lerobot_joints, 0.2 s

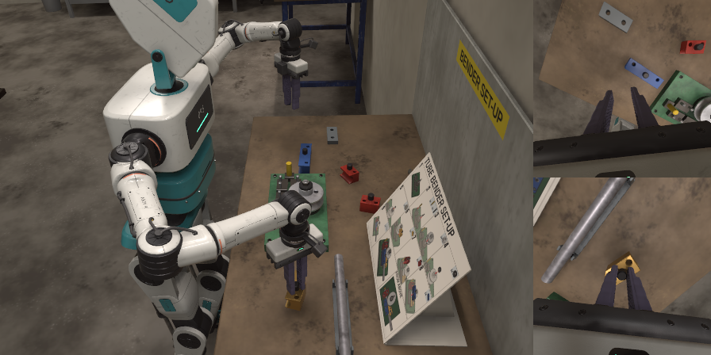R joints 89 59 -94 104 -92 85 -86, 452 -300 77, 0 0 -100, -76 -65 0, 18. L joints 109 86 -89 122 -78 106 -96, 328 387 210, 0 0 -100, 72 -70 0, 35. Torso joints 404. Base. Camera 602 -1100 1038, -20 77 -60, 98 21 -6
{"right_j1.pos": 88.5, "right_j2.pos": 59.1, "right_j3.pos": -94.0, "right_j4.pos": 103.9, "right_j5.pos": -92.0, "right_j6.pos": 85.2, "right_j7.pos": -85.9, "right_grip.pos": 14, "left_j1.pos": 109.2, "left_j2.pos": 86.1, "left_j3.pos": -89.5, "left_j4.pos": 122.2, "left_j5.pos": -77.8, "left_j6.pos": 105.8, "left_j7.pos": -96.4, "left_grip.pos": 28, "t1.pos": 404.4, "forward.pos": 0.0, "left.pos": 0.0, "turn_left.pos": 0.0}

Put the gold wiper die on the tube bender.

{"right_j1.pos": 90.3, "right_j2.pos": 59.3, "right_j3.pos": -92.8, "right_j4.pos": 104.0, "right_j5.pos": -90.4, "right_j6.pos": 87.5, "right_j7.pos": -86.1, "right_grip.pos": 0, "left_j1.pos": 109.2, "left_j2.pos": 86.2, "left_j3.pos": -89.5, "left_j4.pos": 122.3, "left_j5.pos": -77.8, "left_j6.pos": 105.7, "left_j7.pos": -96.5, "left_grip.pos": 28, "t1.pos": 404.7, "forward.pos": 0.0, "left.pos": 0.0, "turn_left.pos": 0.0}
